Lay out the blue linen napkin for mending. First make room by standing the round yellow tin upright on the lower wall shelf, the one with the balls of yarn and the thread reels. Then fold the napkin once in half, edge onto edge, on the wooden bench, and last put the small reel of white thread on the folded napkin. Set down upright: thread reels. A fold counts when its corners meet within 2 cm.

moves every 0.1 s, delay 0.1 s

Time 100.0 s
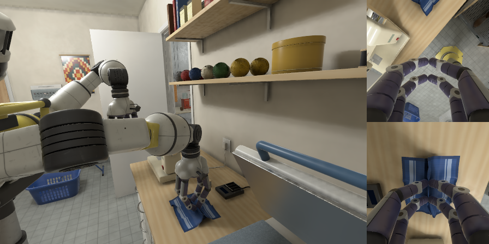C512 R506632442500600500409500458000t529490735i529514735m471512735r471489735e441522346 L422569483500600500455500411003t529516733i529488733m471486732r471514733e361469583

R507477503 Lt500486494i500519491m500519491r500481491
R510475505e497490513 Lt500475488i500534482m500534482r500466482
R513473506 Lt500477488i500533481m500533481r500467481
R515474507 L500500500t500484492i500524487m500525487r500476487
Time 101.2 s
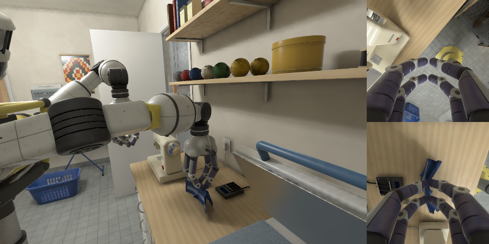C512 R516612446500600500409500458000t529490735i529514735m471512735r471489735e438519359 L422569483500600500455500411001t529515732i529489733m471487732r471513732e361468583

Lt500476488i500534480m500534480r500465480
Lt500483492i500526486m500526486r500474486
Lt500490495i500518491m500517492r500482491
Lt500496497i500510495m500509496r500490495
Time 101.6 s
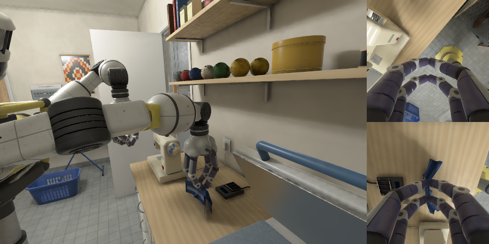C512 R516612446500600500409500458000t529490735i529514735m471512735r471489735e438518358 L422569483500600500455500411000t529511731i529492732m471491731r471510731e361468583

Lt500501500i500501499m500501500r500498499
Lt500506502i500494502m500495502r500505502
Lm500495502
Lt500501500i500499500m500499500r500500499
Lt500487494i500518491m500518491r500481491
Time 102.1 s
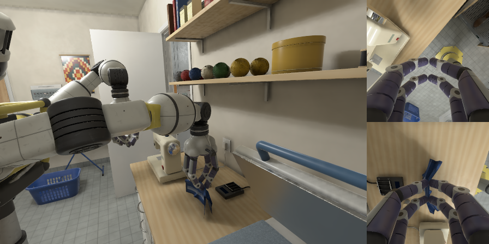C512 R516612446500600500409500458000t529490735i529514735m471512735r471489735e438518358 L422569483500600500455500411004t529517733i529488733m471486732r471514732e361468583

Lt500475488i500534482m500534482r500466482
Lt500477489i500532482m500533482r500467482
Lt500484492i500523488m500525487r500476488
Lt500491496i500515493m500517493r500484493
Lt500497498i500507497m500508496r500493497
Lt500503501i500498501m500500501r500501501
Lt500506502i500493503m500495502r500506503
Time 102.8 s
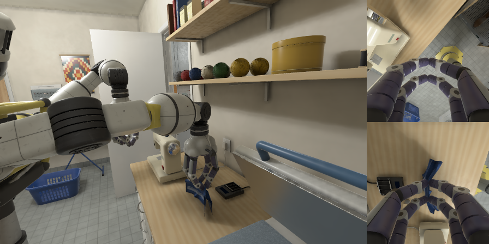C512 R516612446500600500409500458000t529490735i529514735m471512735r471489735e438518358 L422569483500600500455500411000t529513731i529492731m471489731r471509731e361468583

Lr500505502
Lt500499500i500500501m500500499r500500499
Lt500485494i500519491m500519491r500481491
Lt500475488i500535481m500534482r500466482
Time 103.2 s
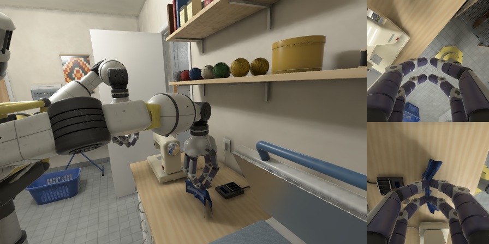C512 R516612446500600500409500458000t529490735i529514735m471512735r471489735e438518358 L422569483500600500455500411005t529517733i529487733m471486732r471514732e361468583

Lt500477489i500533481m500533482r500467482
Lt500484493i500524488m500525488r500476488
Lt500491495i500516492m500516492r500484492
Lt500497498i500508497m500508497r500492497
Lt500503500i500499500m500500501r500500501
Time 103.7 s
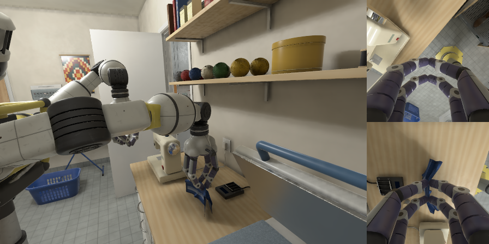C512 R516612446500600500409500458000t529490735i529514735m471512735r471489735e438518358 L422569483500600500455500411000t529512731i529492731m471490730r471510730e361468583

Lt500506502i500494503m500495503r500505503
Lm500496502
Lt500499500i500500501m500500499r500500499
Lt500485495i500519491m500519491r500481491
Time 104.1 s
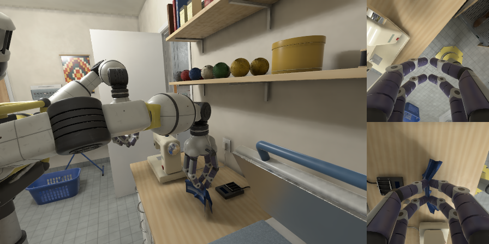C512 R516612447500600500409500458000t529490735i529514735m471512735r471489735e438518358 L422569483500600500455500411004t529517732i529487734m471486733r471513733e361468583

Lt500475489i500534481m500534482r500466482
Lt500477489i500533481m500533482r500467482
Lt500484492i500524486m500525487r500476487
Lt500491495i500516491m500516492r500484492
Lt500497498i500508496m500508496r500492496
Lt500503500i500499500m500499500r500501500
Lt500506502i500494502m500495502r500505502
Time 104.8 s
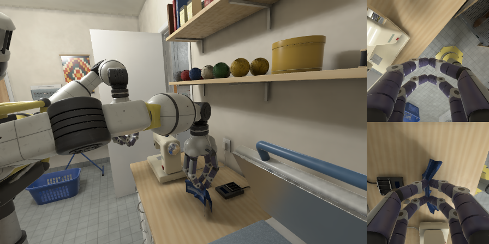C512 R516612446500600500409500458000t529490735i529514735m471512735r471489735e438518358 L422569483500600500455500411000t529513731i529491732m471489731r471511731e361468583

hold
Lt500500501i500501500m500501500r500500501
Lt500486495i500519492m500519492r500481492
Lt500475488i500534482m500534482r500466482
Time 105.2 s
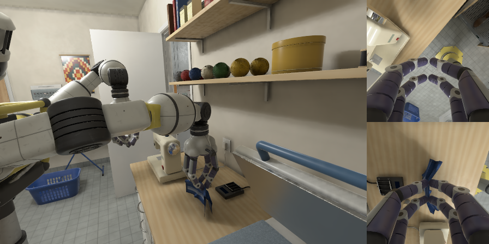C512 R516612447500600500409500458000t529490735i529514735m471512735r471489735e438518358 L422569483500600500455500411001t529516732i529489732m471487732r471513732e361468583

Lt500476488i500533481m500534481r500466480
R497502499 Lt500483492i500525487m500525487r500474486
R491506496 Lt500489495i500516492m500517492r500483491
R485510493 Lt500495497i500508496m500509496r500491495
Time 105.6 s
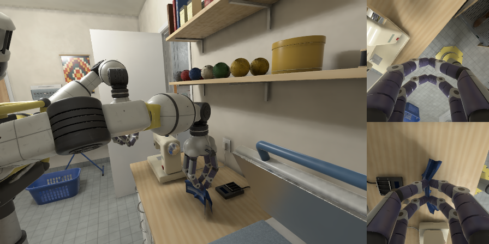C512 R515613446500600500409500458000t529490735i529514735m471512735r471489735e439518356 L422569483500600500455500411000t529512731i529492731m471490731r471510731e361468583

R481512490 Lt500501500i500499500m500500499r500499499
R479513490 Lt500506501i500494502m500494502r500505502
R478515490 Lr500504502
R478517490 Lt500499500i500502500m500501500r500498500
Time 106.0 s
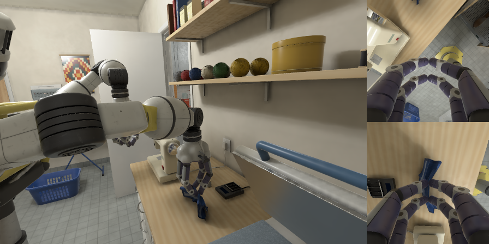C512 R508618443501600500409501458000t529490735i529514735m471512735r471489735e440516348 L422569483500600499455500411002t529516732i529489732m471487732r471513732e361468583

R478517490 Lt500484494i500520491m500520491r500480490
R479516491 Lt500474488i500535481m500535481r500465481
R480515492e500498486 Lm500532482r500468482
R480516491 Lt500485493i500523488m500524488r500476488
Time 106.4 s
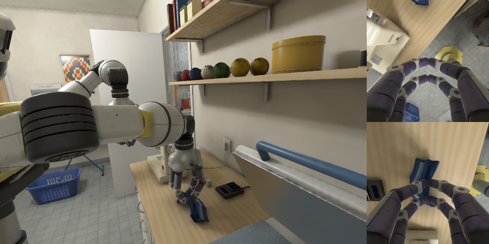C512 R498626438501600500409501458000t529490735i529514735m471512735r471489735e441514338 L422569483500600499455500411000t529511731i529492731m471490730r471509730e361469583

R480515491 Lt500491496i500515493m500515493r500485493
R480514491 Lt500497498i500507497m500507497r500493497
R481513492 Lt500503501i500498501m500499501r500501501
R483512492 Lt500505501i500494502m500495502r500505502
